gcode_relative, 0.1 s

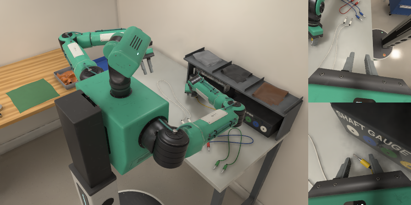R 691 191 859, 41 40 -82, 68 -73 -1, 50. L 435 318 1070, -11 -58 -81, -99 17 1, 29. Base. Camera -351 -667 1891, 49 59 -64, 76 -64 0

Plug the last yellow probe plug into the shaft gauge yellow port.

G4 P0
